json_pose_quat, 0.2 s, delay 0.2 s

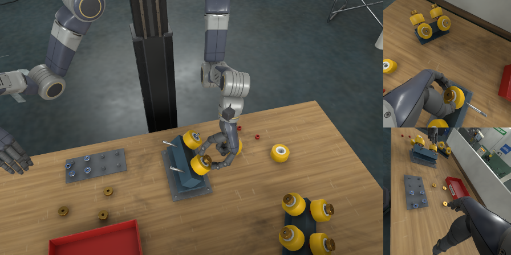R 389 -492 153, 0 0 -100, 71 70 0, 96, tips 15 -12 123, 21 106 124, 4 106 125, -13 107 122, -28 104 102. L 526 57 126, 0 -71 -70, -58 -57 57, 38, tips 15 -20 124, 24 -73 125, 7 -73 125, -10 -40 66, -21 -39 60. Base. Camera 1010 -122 870, -63 16 -76, 25 97 0
{"right": {"position": [0.389, -0.492, 0.153], "rotation": [0.002, -0.385, -0.923, -0.002], "gripper": 0.096, "thumb": [0.015, -0.012, 0.123], "index": [0.021, 0.106, 0.124], "middle": [0.004, 0.106, 0.125], "ring": [-0.013, 0.107, 0.122], "little": [-0.028, 0.104, 0.102]}, "left": {"position": [0.526, 0.057, 0.126], "rotation": [0.365, 0.879, -0.283, 0.120], "gripper": 0.038, "thumb": [0.015, -0.020, 0.124], "index": [0.024, -0.073, 0.125], "middle": [0.007, -0.073, 0.125], "ring": [-0.010, -0.040, 0.066], "little": [-0.021, -0.039, 0.060]}, "base": [0.000, 0.000, 0.000]}

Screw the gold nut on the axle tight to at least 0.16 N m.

{"left": {"position": [0.525, 0.057, 0.126], "rotation": [0.366, 0.880, -0.280, 0.115], "gripper": 0.030, "thumb": [0.015, -0.024, 0.124], "index": [0.024, -0.068, 0.125], "middle": [0.007, -0.068, 0.125]}}
